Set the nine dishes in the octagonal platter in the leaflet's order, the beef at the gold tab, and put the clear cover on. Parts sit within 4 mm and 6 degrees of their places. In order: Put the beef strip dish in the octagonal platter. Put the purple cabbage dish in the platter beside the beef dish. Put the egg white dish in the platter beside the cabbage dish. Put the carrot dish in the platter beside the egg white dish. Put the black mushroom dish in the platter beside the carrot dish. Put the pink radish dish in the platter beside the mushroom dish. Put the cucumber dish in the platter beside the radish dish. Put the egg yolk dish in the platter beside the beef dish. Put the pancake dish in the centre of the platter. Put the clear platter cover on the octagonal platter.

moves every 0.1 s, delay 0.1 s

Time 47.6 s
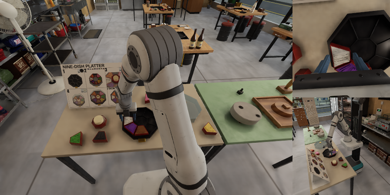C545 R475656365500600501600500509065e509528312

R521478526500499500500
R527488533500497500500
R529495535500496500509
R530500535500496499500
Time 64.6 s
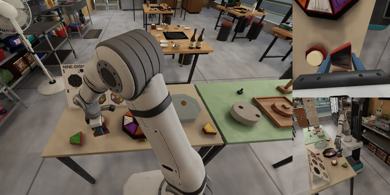C545 R443649343501600501537500407055e497528300

R512499510500482499500
R512499510500482500500
R512499509500482500500
R511500509500481500500
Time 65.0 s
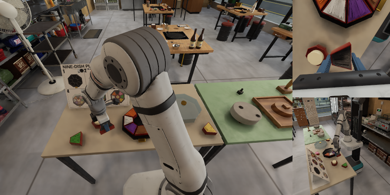C545 R448648347501600501560500420055e499527301

R510500509500481500500
R510500509500482500500
R510500508500482500500
R510500508500482500500
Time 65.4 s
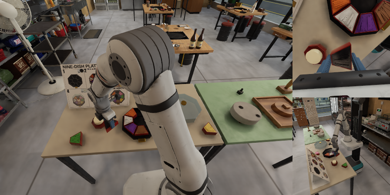C545 R452649351501600501579500439055e501527303

R510499508500481500500
R510499508500481500500
R510499508500482500500
R509499508501482499500
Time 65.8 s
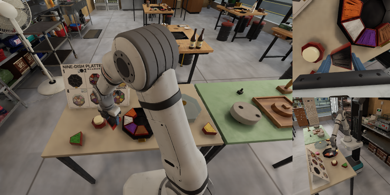C545 R456649354500600501593500462055e503527304

R509499508501482499500
R509500508500481500500
R510500508500481500500
R510499508500482500500
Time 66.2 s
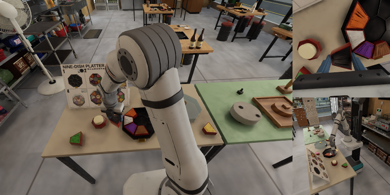C545 R460649357500600501599500489055e504527305

R509499507500482500500
R508499507500482500500
R509499508500482500500
R509499508500481500500
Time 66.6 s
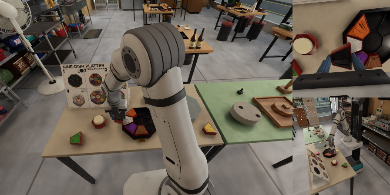C545 R464648360500600501599500515055e506527307

R509500508500481500500
R509500507500482500500
R509499507500482500500
R509499507500482499500
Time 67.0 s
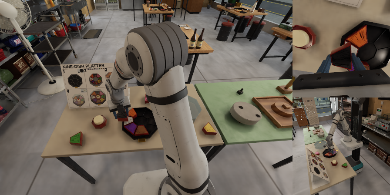C545 R468648363499600501591500541055e507527308

R509500508500482499500
R509501508500481500500
R510500508500481500500
R510500508500482500500
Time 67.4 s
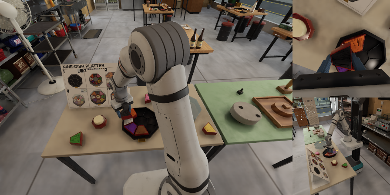C545 R472648366499600501577500564055e509527310

R510500508500482500500
R510500508500481500500
R510500508500481500500
R510500509501482500500
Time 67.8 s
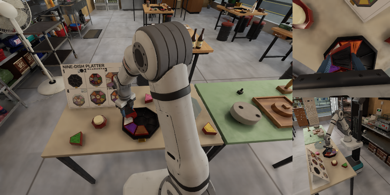C545 R476649370499600500557500582055e510528311

R511500509501482500500
R511499509500482500500
R511499510500482500500
R512499510500482500500
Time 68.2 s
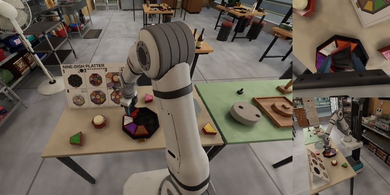C545 R480649374499600500534500594055e512528313

R513500510500481500500
R513500511500481499500
R515500512500482499500
R516501513500483500500
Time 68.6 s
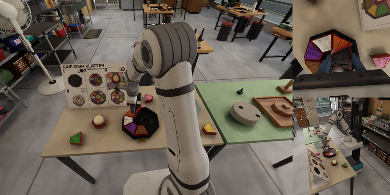C545 R486649378499600500507500600055e514529316

R517504514501485500500
R515508514501489500500
R509513509500494500500
R504515504
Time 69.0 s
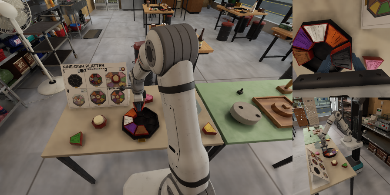C545 R492652383499600500491500600055e516531320

R501510500
hold
hold
hold
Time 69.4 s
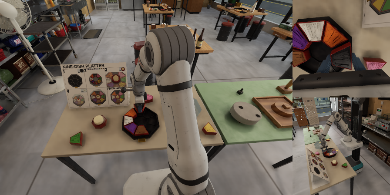C545 R492655383499600500490500600055e516532322

R499501500
R499503500
R500505500
R500506500
R500507499
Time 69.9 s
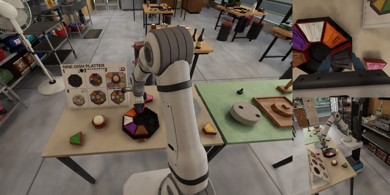C545 R492656384499600500490500600055e515533323

R500509499
R500509500
R500508500
R500506500
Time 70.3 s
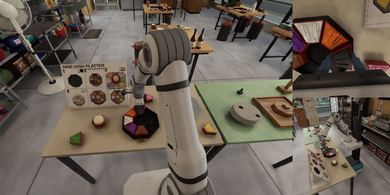C545 R492660383499600500490500600055e514534325

R500504500
hold
hold
hold
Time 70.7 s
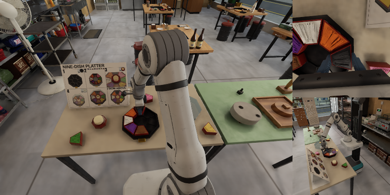C545 R492661383499600500490500600055e514535325

R500501500
hold
R501502500
R501503500
R501503499
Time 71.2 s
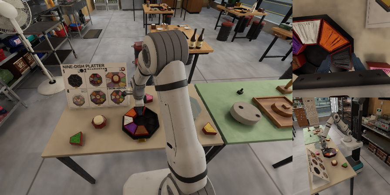C545 R492662384499600500490500600055e514535326

R500502499
hold
R501500500
hold
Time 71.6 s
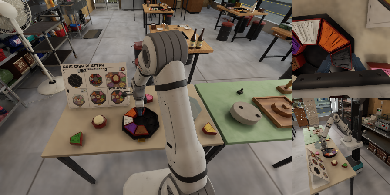C545 R492663383499600500491500600055e514535326

hold
R500500500500500500514
R500500500500500500510
hold
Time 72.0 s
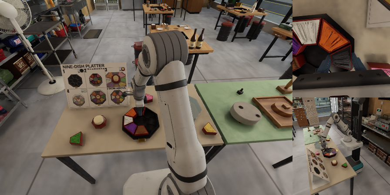C545 R492663383498600500491500600066e514536326

hold
hold
hold
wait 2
R500492500
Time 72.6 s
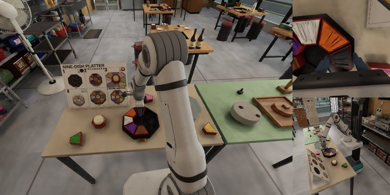C545 R492663383499600500491500600065e514536326

R501484500
R501478501500496500500
R502477503500491500500
R504479507500486500500
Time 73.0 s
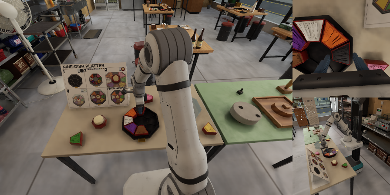C545 R493655384498600500485500599065e516532322

R506483511500483500509
R506489514500482500500
R506494515500482499500
R507497515500482499500
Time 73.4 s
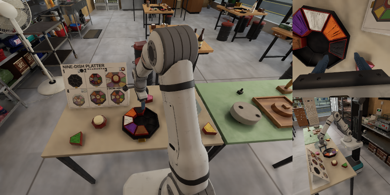C545 R495650389499600499461500592074e517532323

R507499514500482500500
R507500514500482500500
R507500513500482500500
R507499513500482500500
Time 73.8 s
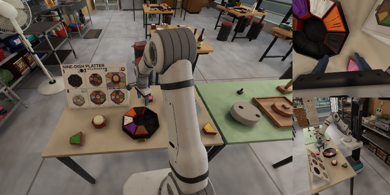C545 R498650395499600499438501578074e518534326

R507499513500482500500
R507500513500482500500
R506501513500482500500
R506500513500482500500
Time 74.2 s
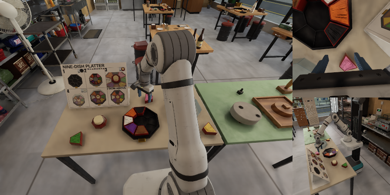C545 R501650401500600498420501559074e520536329

R506500513501482500500
R507500514500481500500
R507499515500481500500
R508500515500482500500
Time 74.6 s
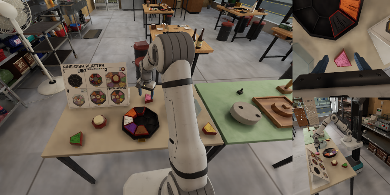C545 R504650407500600498407501536074e521539333

R509501515501483500500
R509502516501484500500
R508504516500486500500
R505508511500490500500
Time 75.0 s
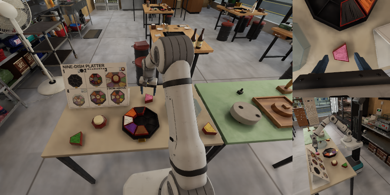C545 R507651413500600499401500513074e522542337

R502510506500494500500
R501508502500497500500
hold
hold
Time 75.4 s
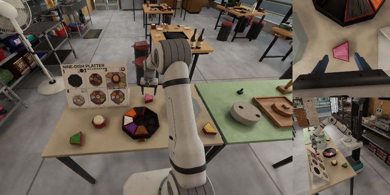C545 R508654415500600499400500507074e522545339

R500499499
hold
hold
R500503500
R501507500
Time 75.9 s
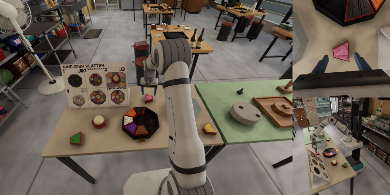C545 R508654415500600499400500507074e522545339

R501513500
R501516500
R501518500
R501517500
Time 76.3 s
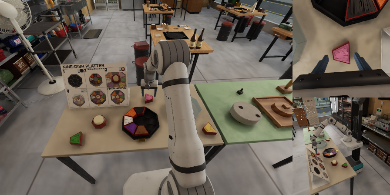C545 R508660415500600499400500507074e522547342

R501514500
R501509500
R500504500
hold
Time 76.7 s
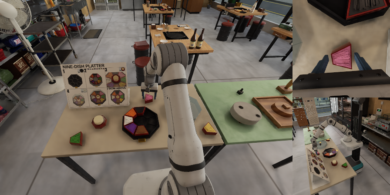C545 R509665415500600499400500507074e522549344

hold
hold
R500500499500499500474
hold
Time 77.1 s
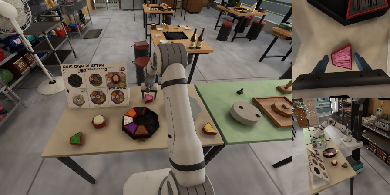C545 R509665415500600499400500507072e521549344

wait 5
R500499500500500500490
hold
hold
hold
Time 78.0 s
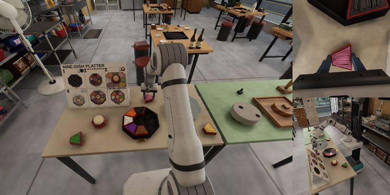C545 R509665415500600499400500506055e521549344

hold
R500493500
R500486500500501500500
R500481500500505500500
R500480499500509500500
R500482498500514500500
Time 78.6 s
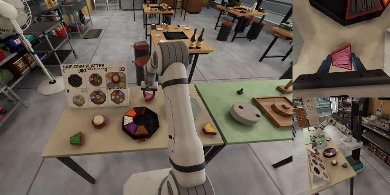C545 R509659415500600499401500511055e522546341

R500484496500517500500
R500487494500518500500
R500488493500518500500
R500490492500519500500
